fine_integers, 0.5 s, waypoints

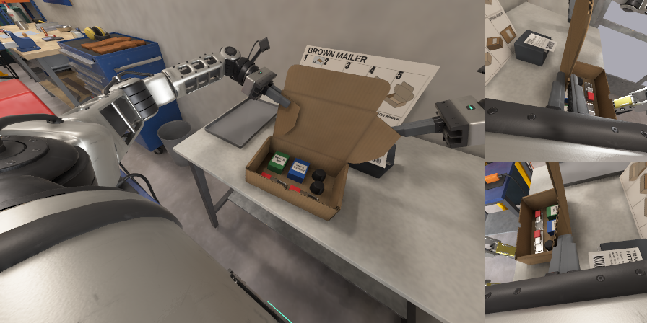R 558 -60 1050, -12 81 -57, 99 12 -5, 0. L 532 202 1056, 6 -94 -35, -99 -9 5, 7. Base. Head 36 48. Camera 104 46 1285, 54 39 -74, 59 -81 0
55831,-6003,105007,-15414,-16918,-7525,0,53230,20172,105573,15547,-13705,10263,671,0,0,0,6283,8368

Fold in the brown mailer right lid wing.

52677,-4266,105197,-15504,-16800,-7455,0,53353,20231,105575,15649,-13587,10417,22,0,1,1,6307,8364
